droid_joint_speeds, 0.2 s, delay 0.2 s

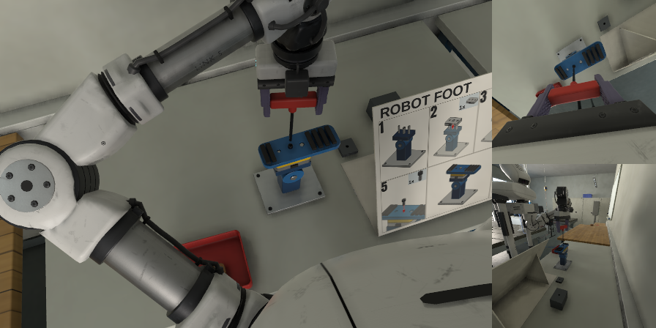R joints -29 113 67 115 -121 -99 -59, 546 -226 293, 0 0 -100, -57 -82 0, 75. Torso joints 604. Base. Camera 246 33 785, 45 -23 -86, -57 -82 -8

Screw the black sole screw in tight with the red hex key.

[0.00, 0.03, 0.01, 0.00, -0.02, 0.01, -2.01, 0.40, 0.004, 0.000, 0.000, 0.00]
